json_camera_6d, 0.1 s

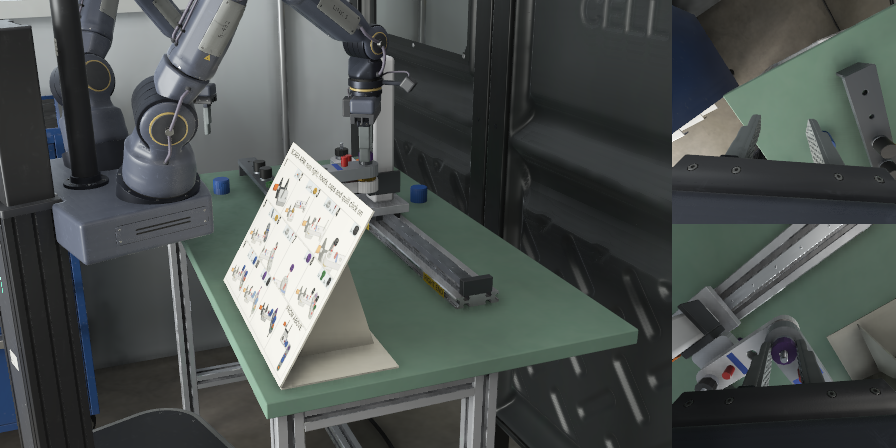R 61 -143 1695, 2 93 36, -18 36 -92, 28. L -371 -251 2225, 2 94 34, 98 6 -21, 53. Base. Camera 664, -2 -94 -34
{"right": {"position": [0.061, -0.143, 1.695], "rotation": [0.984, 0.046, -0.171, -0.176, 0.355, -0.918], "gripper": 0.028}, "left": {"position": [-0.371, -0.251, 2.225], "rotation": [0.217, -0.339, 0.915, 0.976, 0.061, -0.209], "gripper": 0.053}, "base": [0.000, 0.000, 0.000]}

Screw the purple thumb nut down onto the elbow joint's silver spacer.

{"right": {"position": [0.061, -0.144, 1.696], "rotation": [0.859, 0.174, -0.483, -0.513, 0.317, -0.798], "gripper": 0.016}, "left": {"position": [-0.371, -0.251, 2.225], "rotation": [0.217, -0.339, 0.915, 0.976, 0.060, -0.209], "gripper": 0.053}, "base": [0.000, 0.000, 0.000]}
